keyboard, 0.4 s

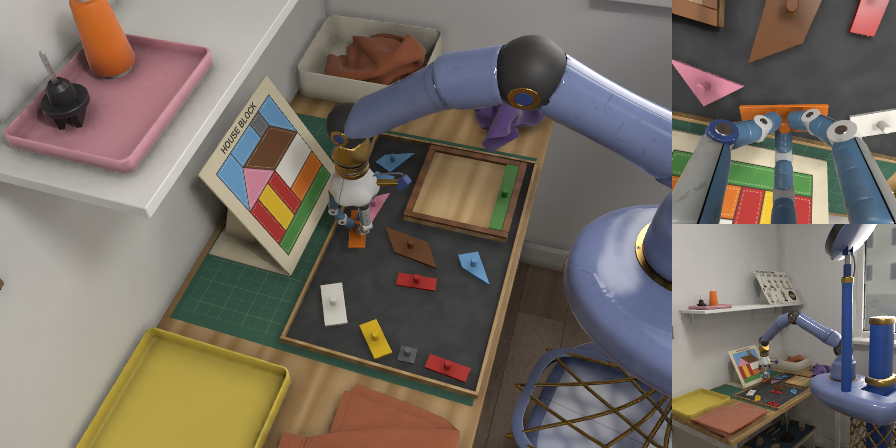R -44 1017 840, 0 100 0, -58 0 -82, 7, tips 0 -11 146, 11 6 146, -9 5 146. Base. Camera 1092, -6 77 64, 100 8 0

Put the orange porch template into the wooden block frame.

> d41 r3 w22 e2 x7
